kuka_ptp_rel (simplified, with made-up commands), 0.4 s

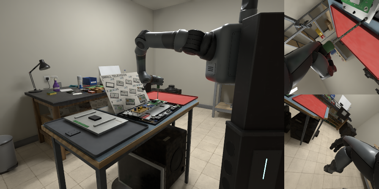R joints -34 105 2 84 -27 44 103, 469 -516 184, 0 0 -100, 84 54 0, 63, tips 16 7 123, 27 86 125, 6 86 125, -16 86 121. L joints 84 75 -123 73 -131 -51 136, 663 320 178, 97 -19 -13, 21 96 16, 0, tips 23 -35 95, 24 -40 69, 6 -38 65, -13 -37 59. Torso joints 739. Base. Camera -683 453 370, 98 1 -22, 1 -100 -1

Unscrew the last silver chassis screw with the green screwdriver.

R: GRIP(62.0)
L: PTP_REL {A1 -5.17, A2 5.52, A3 6.63, A4 9.07, A5 18.53, A6 14.23, A7 -17.01}
